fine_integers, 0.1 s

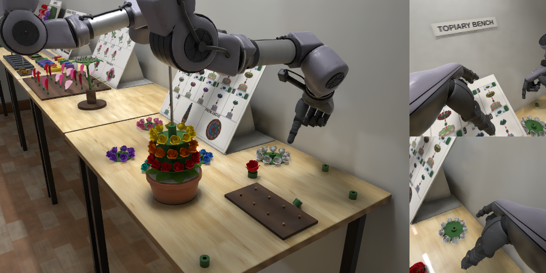R 530 -151 105, -15 23 -96, 88 48 -3, 66, tips 15 -9 124, 25 101 125, 5 44 74, -11 40 66, -27 38 59. L 462 115 256, 45 -49 -75, -82 11 -56, 96, tips 15 12 123, 26 -105 124, 5 -106 125, -16 -106 122, -40 -102 103. Base. Camera -151 -764 468, 50 77 -39, 84 -55 0
53046,-15063,10468,-14778,-24789,-1698,6623,1466,-876,12403,2550,10126,12546,500,4369,7403,-1130,3998,6574,-2707,3776,5947,46195,11483,25649,-17427,22895,-10897,9600,1505,1204,12307,2592,-10547,12442,500,-10624,12529,-1612,-10634,12168,-3973,-10205,10317,0,0,0

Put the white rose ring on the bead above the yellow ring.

52882,-12964,6837,-14810,-24862,-1710,6606,1476,-815,12435,2556,10085,12545,500,4370,7413,-1145,3995,6583,-2717,3792,5939,46198,11496,25656,-17423,22905,-10907,9600,1500,1194,12310,2591,-10540,12445,500,-10616,12531,-1611,-10632,12169,-3972,-10201,10319,-9,0,0
